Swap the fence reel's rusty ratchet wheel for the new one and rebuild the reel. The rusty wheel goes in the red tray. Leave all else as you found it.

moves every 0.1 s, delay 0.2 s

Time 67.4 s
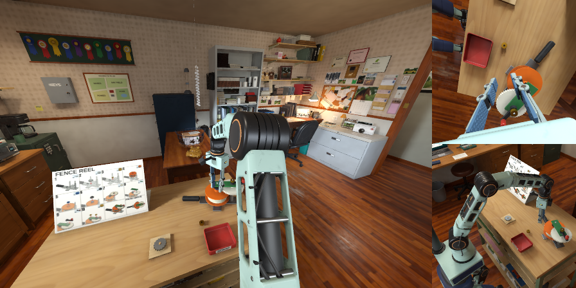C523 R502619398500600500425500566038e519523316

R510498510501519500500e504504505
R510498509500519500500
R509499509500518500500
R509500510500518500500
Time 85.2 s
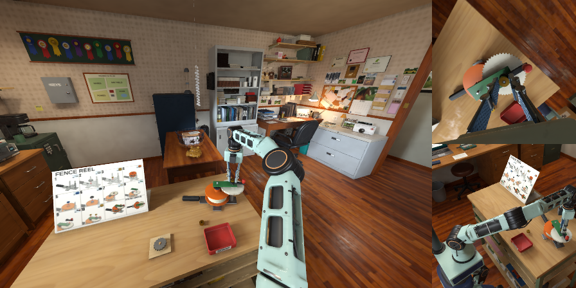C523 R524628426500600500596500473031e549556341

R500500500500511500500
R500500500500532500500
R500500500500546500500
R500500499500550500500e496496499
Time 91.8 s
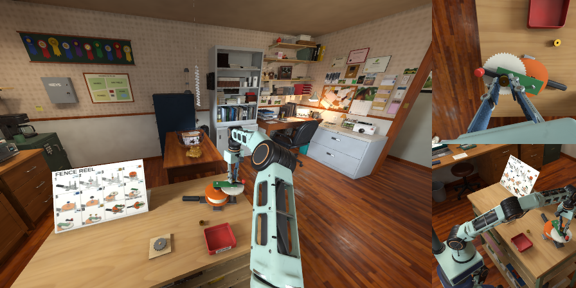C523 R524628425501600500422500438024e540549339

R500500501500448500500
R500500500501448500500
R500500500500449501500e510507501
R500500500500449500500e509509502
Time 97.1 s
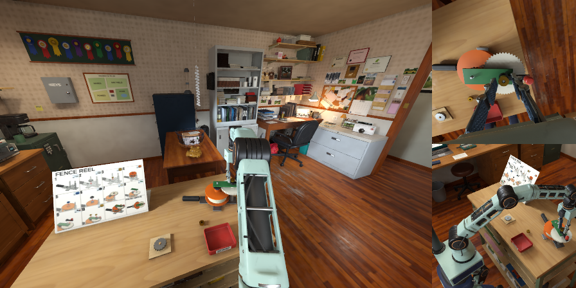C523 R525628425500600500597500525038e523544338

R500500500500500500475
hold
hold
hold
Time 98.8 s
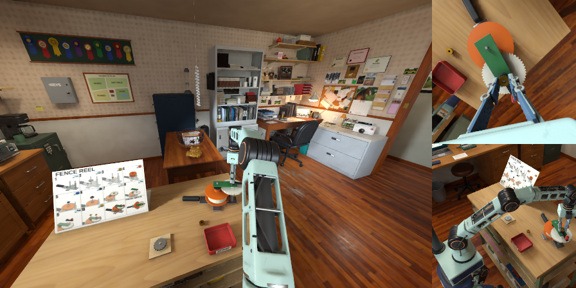C523 R524628425500600500515500599025e528545339

R500499500500450501500
R500499500500449501500
R500499500500448500500
R500499500500448500500
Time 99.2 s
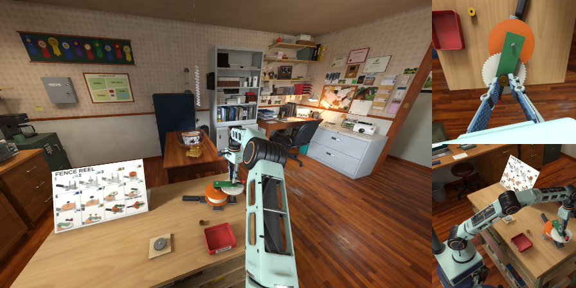C523 R524627425500600500435500576025e533546338

R500499500500449500500
R500499500500449500500
R500499500500449500500e511505502
R500499500500450500500
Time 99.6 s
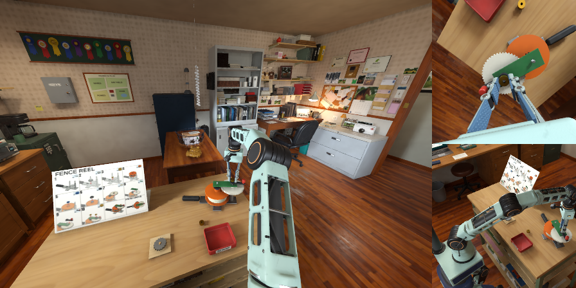C523 R524627425500600500402500518025e535547339

R500498500500449500500
R500498500500449500500
R501498500500449500500
R501498500500449500500
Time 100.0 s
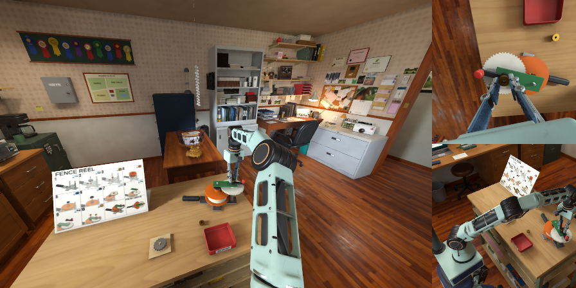C523 R524627425500600500422500437025e540549339

R501498500500449500500e510506501
R501498500500449500500e510507502
R501498500500449500500
R501498500500449500500
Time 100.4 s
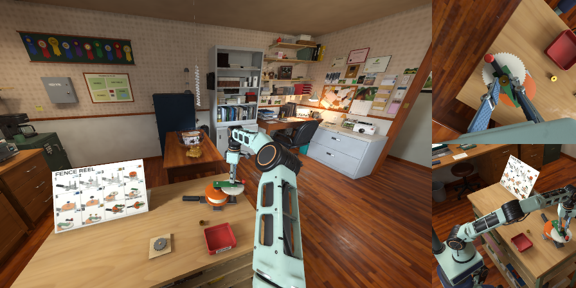C523 R524627425500600500478500402025e543551339

R500498500500449500500
R500498500500448500500
R500498500500449500500
R500498499500448500500e509507501
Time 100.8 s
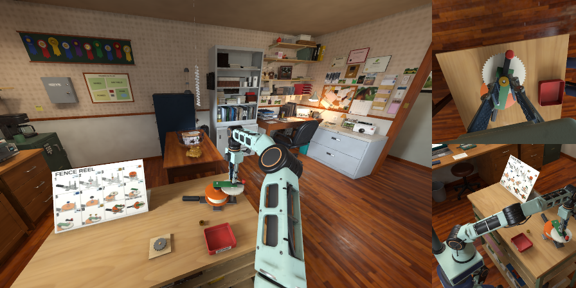C523 R524627425500600500552500414024e546553340

R500498499500452500500
R501498499500471501500
R501498499500490500500
hold
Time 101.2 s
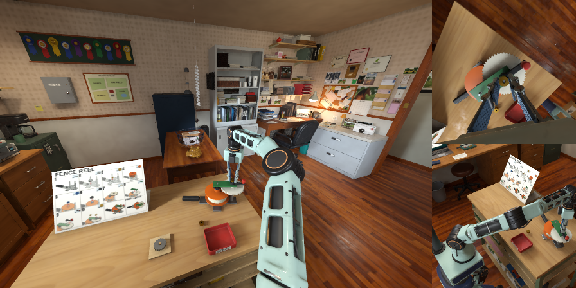C523 R524627425500600500595500469024e549556340

R500498499500500500500
R500498499500500500514
hold
hold
R500500500
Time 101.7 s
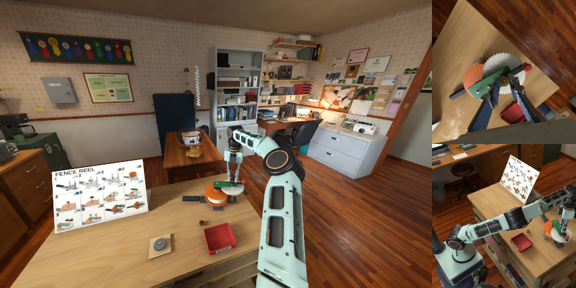C523 R524627425500600500596500473027e549556340

R500501500
R500502500
R500503500500504500500
R500502500500521500500
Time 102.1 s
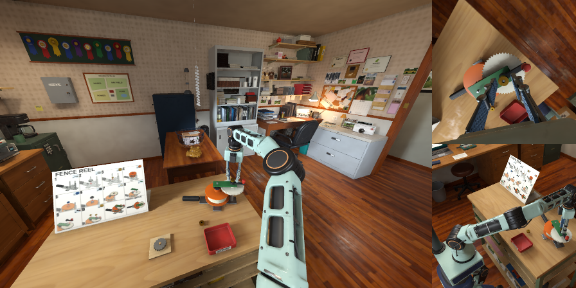C523 R524627425500600500596500473038e549556341

R499500500500540500500
R499499500500549500500
R500500500500551500500
R501500500500551500500e496496499
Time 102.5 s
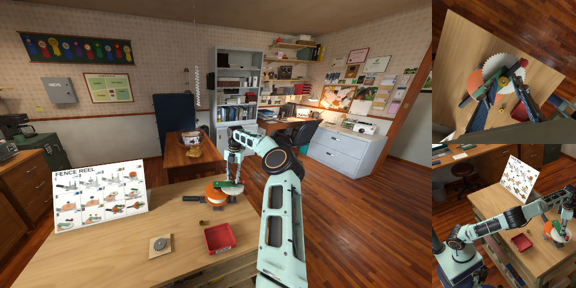C523 R524627425500600500583500445038e548555341

R500500500500552500500e496497499
R500500500500551500500
R500499500500551500500
R500499500500551500500
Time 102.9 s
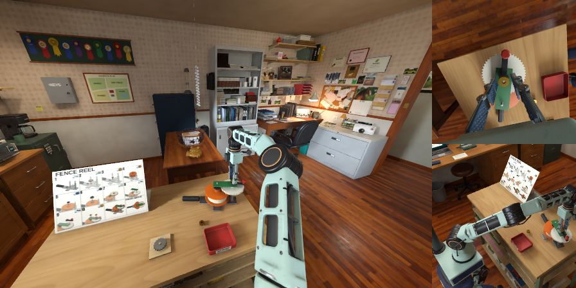C523 R524628425500600500521500402038e545553340

R500500500500551500500
R500500500500551500500
R499500500500551500500e494497499
R500500500500551500500e495497499
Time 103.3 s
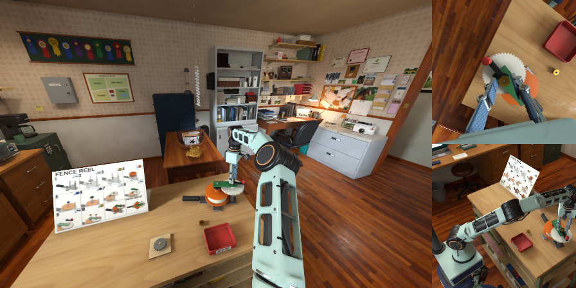C523 R525627425500600500448500415038e542550339

R500500500500551500500e493496499
R500500500500551500500e492496499
R500500500500551500500e492496499
R500500500500551500500e492496499
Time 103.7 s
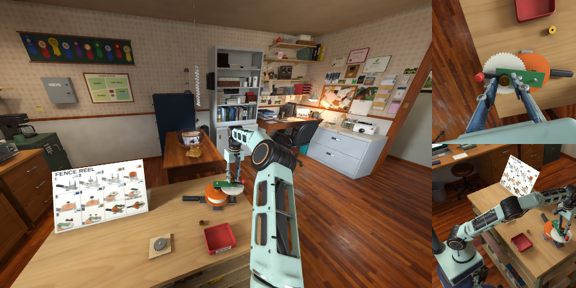C523 R524627425500600500403500475038e539548339

R500500500500551500500e492496499
R500500500500552500500e491497499
R500500500500551500500e491497499
R500500500500550500500e492497499
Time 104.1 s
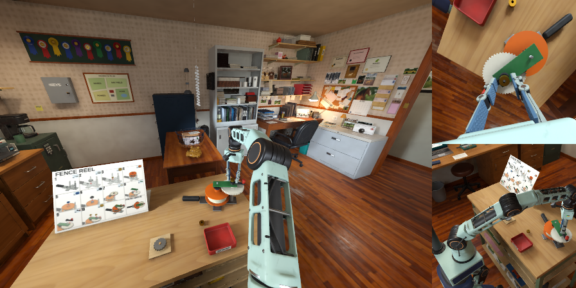C523 R525627425500600500413500550038e535547339

R500500500500551500500e492497499
R500500500500552500500e491497499
R500500500500551500500e491498500
R500500500500550500500e491498500
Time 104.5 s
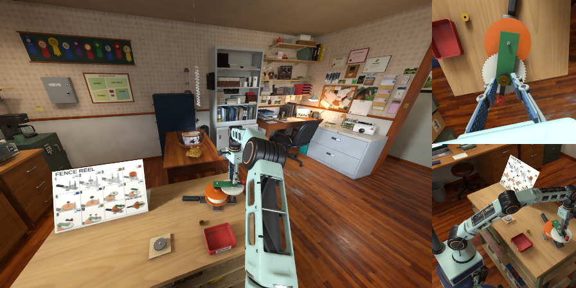C523 R524627425500600500482500598038e530545338

R500500500500550500500e491498500
R500500500500551500500e491498500
R500500500500551499500e491499500
R500500500500551499500
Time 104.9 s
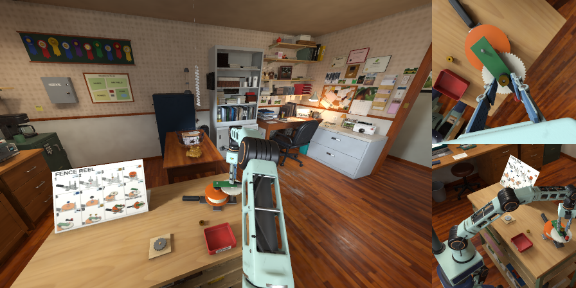C523 R524627425499600500546500589038e527544338

R500500500500548500500
R500500501500530500500
R500500501500510500500
R500500500500501500500
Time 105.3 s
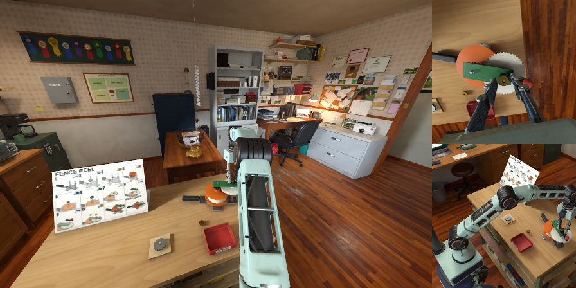C523 R524627425500600500594500533038e524544338

hold
hold
R500500500500500500476
hold
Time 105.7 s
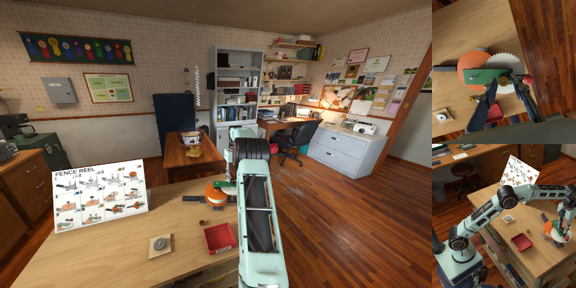C523 R524627425500600500597500524038e523544338

hold
hold
hold
hold
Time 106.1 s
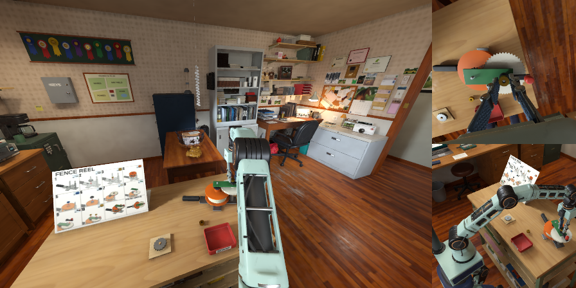C523 R524627425500600500597500524026e523544338

hold
hold
R500500500500479500500
R500500500500457500500
R500500500500449500500
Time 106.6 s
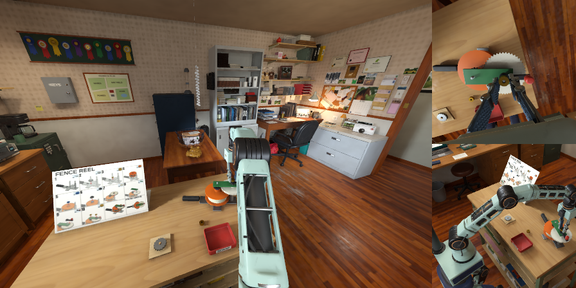C523 R524627425500600500596500528025e524544338

R500500500500450500500
R500500500500449500500e512501500
R500500500500449500500
R500500500500449500500
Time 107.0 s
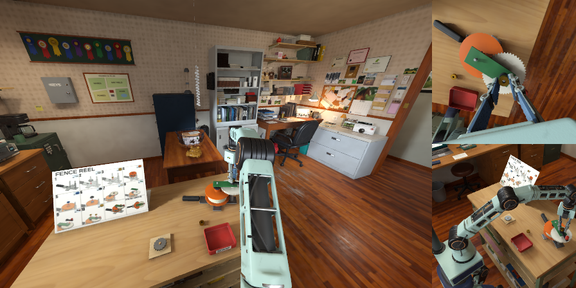C523 R524627425500600500551500586025e527545338

R500500500500449500500
R500499500500448501500
R500499500500449501500
R500499500500450500500
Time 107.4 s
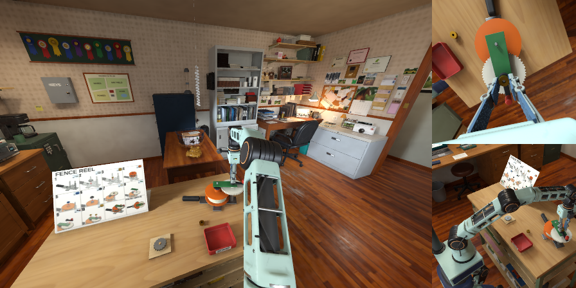C523 R524627425500600500477500597025e531545338

R500499500500449500500e511504500
R500499500500449500500e512505501
R501499500500449500500
R501500500500449500500
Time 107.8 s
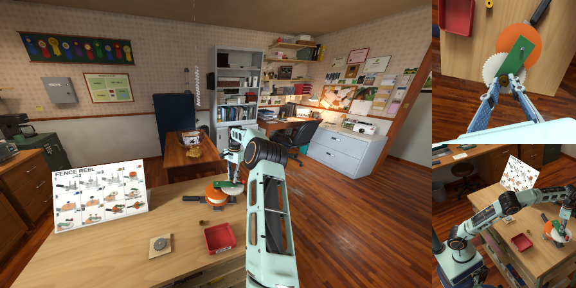C523 R524627425500600500421500562025e534546338

R500500500500449500500
R500499500500449500500
R500499500500449500500
R501500500500449500500
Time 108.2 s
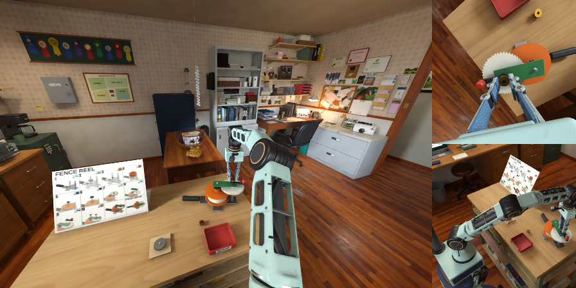C523 R524627425500600500401500490025e538547339

R500500500500450500500e510507502
R500500500500449500500e510507502
R501500500500448500500e509506502
R500500500500449500500e507505502
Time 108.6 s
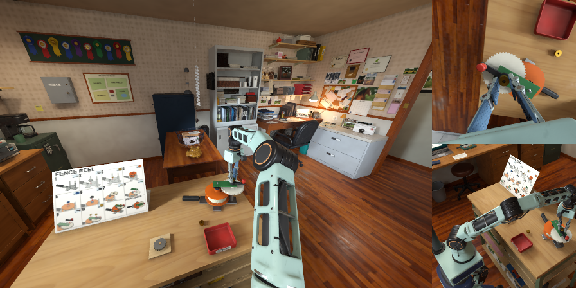C523 R524626425500600500435500424025e541549339

R500499500500450500500e507506502
R500499500500449500500
R500500499500449500500
R500500500500449500500
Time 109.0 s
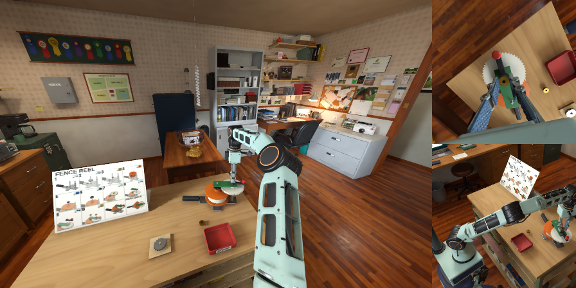C523 R524626425500600500506500400025e545552340

R500499500500449500500
R500499500500449500500
R500500500500452500500e507507502
R499500500500470500500
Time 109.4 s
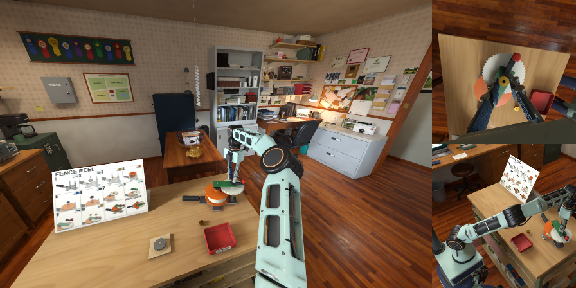C523 R524626425500600500574500433025e547554340

hold
hold
R500500500500500500500
hold
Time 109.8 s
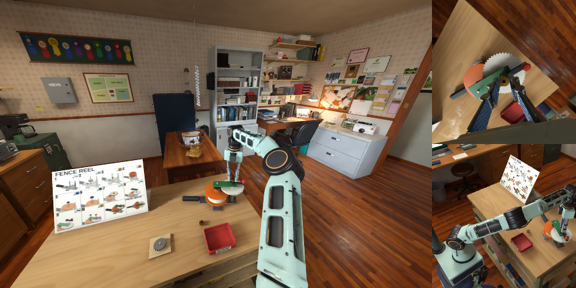C523 R524626425500600500596500472025e549556341

hold
R500497500
R500495500
R500494500
R500494500
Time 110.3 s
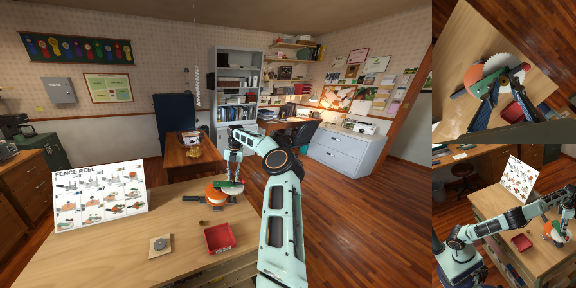C523 R524626425500600500596500473025e548556341

R501494500
R501494500
hold
hold
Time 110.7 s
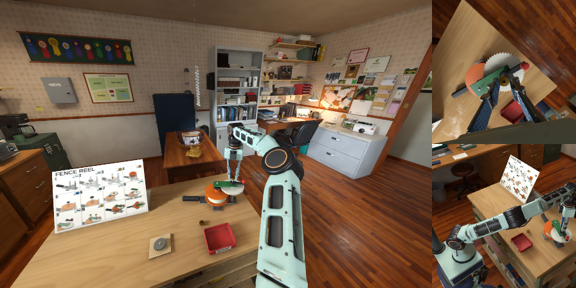C523 R525623425500600500596500473025e548555341

R500500500
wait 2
R498496496500503500500
R495493492500507500500
R491492486500511500500
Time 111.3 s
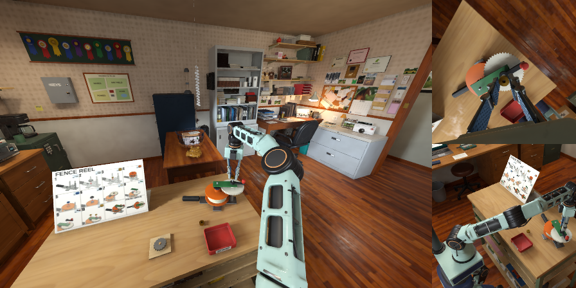C523 R524622425500600500596500473025e548555340

R486496482500514500500
R482499480500515500500
R480501478499515501500
R478502478499515501500
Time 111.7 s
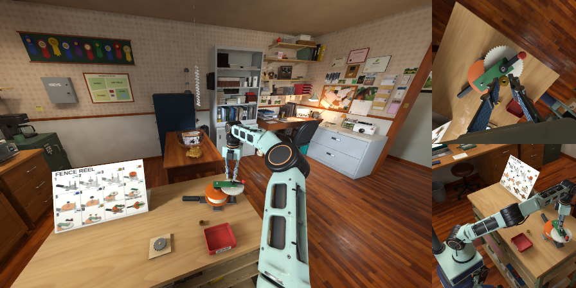C523 R521620420500600500591500458025e549549336

R477502479500516500500e498487490
R476503479500516500500
R475504478499516501500
R473504478499515501500
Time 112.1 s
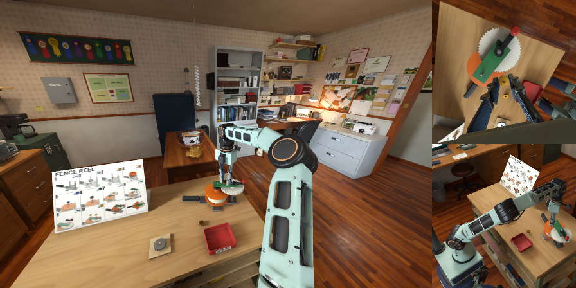C523 R511621411500600500579500438025e548542331

R473504480500515500500
R473505481500515500500
R473507480499515500500
R474508481499516500500
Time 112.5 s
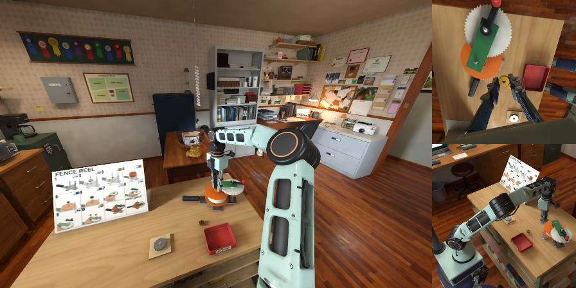C523 R500623401500600500562500421025e544536327

R474508483500516500500
R475508485500515501500
R475510487500515500500e489498500
R474519487500515500500
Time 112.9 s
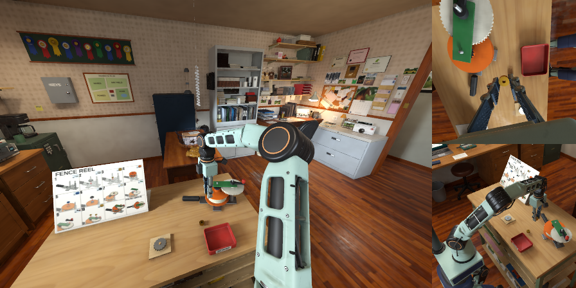C523 R489626393500600500542500409025e538532325

R473529487500515500500
R474538488500516501500
R477542489500515501500
R484543492500513500500
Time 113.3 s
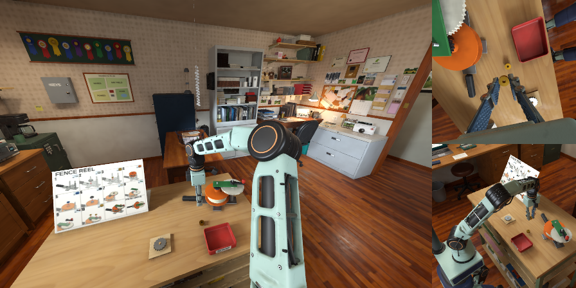C523 R476636387500600500517500401025e530534328

R491542496501510500500
R497538499
R500531500e499514513
R500522500500500501500
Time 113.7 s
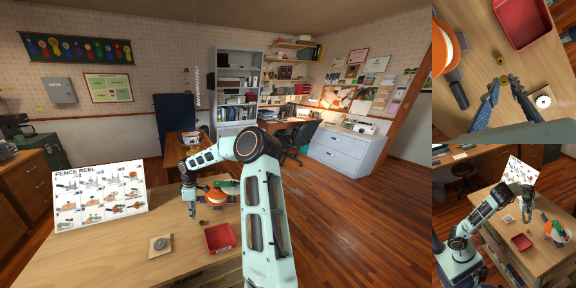C523 R470653384501600500500500400025e525538333

R500516500
R500508500500500500500
hold
hold
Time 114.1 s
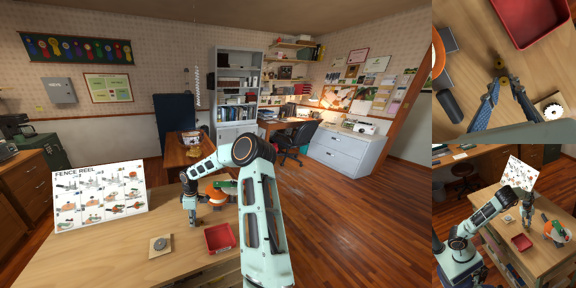C523 R470665384500600500499500400025e525543338

R500500500
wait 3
R500501500500500500515
hold
hold
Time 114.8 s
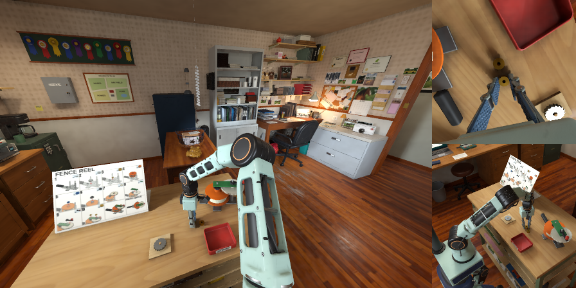C523 R470665384500600500499500400025e524543338

hold
R501500500
hold
hold
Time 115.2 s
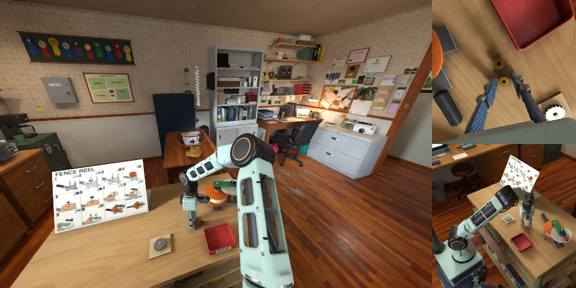C523 R470665384500600500499500400041e524543338

hold
R500490500
R501478500
R502466501
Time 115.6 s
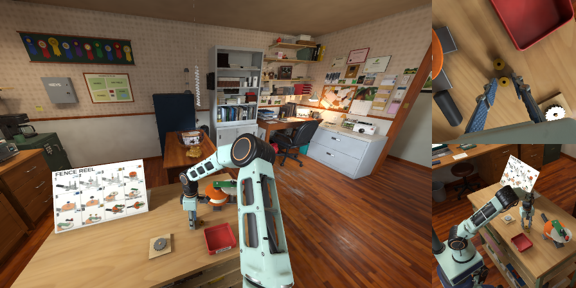C523 R470665384500600500499500400041e524543338

R505457503
R511452504
R517452505
R522457507
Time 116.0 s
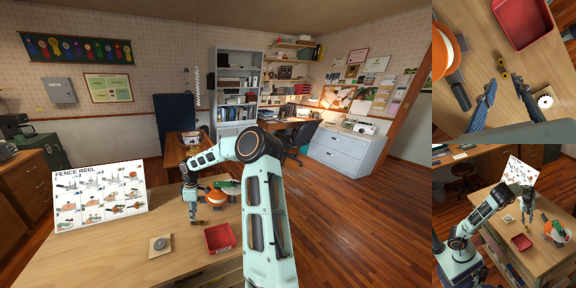C523 R472649385500600500499500400041e527537332

R525462510e515490486
R527471513e514496492
R528479517e512500497
R530483522e511504501
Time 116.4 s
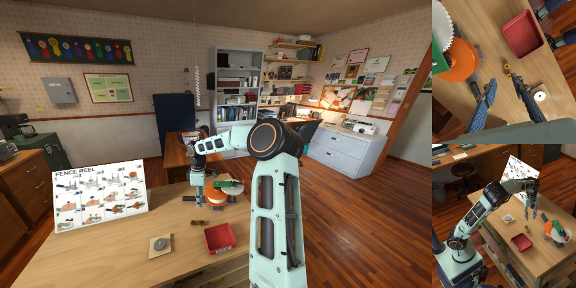C523 R483629389500600500499500400041e533530323

R533485526e511507505
R537487529e512510508
R540489531e511512510
R540492533e510516513
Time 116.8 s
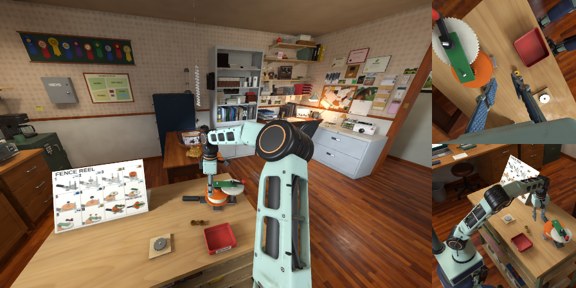C523 R497622400499600500499500400041e539532325

R538495534e508519516
R535500533e506521518
R531504530e504522518
R527509527e503521517
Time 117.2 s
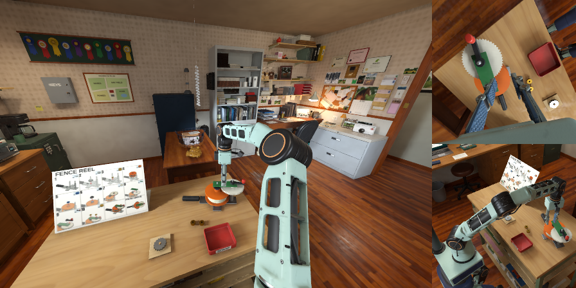C523 R514620414499600499499499400041e542541332

R521512522e501520515
R515511517
R510508512
hold
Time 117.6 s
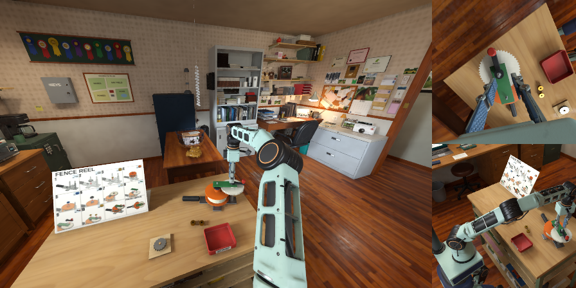C523 R523624423499600499499499400041e543548338

R501501502
hold
hold
hold
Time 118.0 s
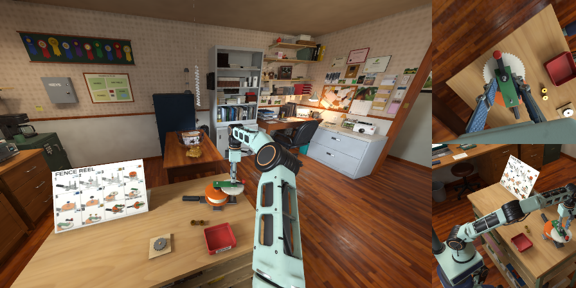C523 R524625426500600500499500400041e543551340

hold
R500502500
R500506500
R500509500
R501511499
R500512499
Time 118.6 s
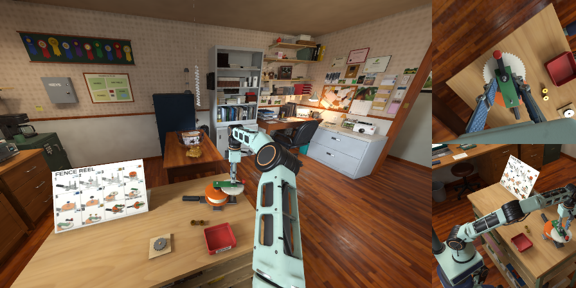C523 R524626426500600500499500400041e543551340

R500512500
R500509500
R500505500
hold
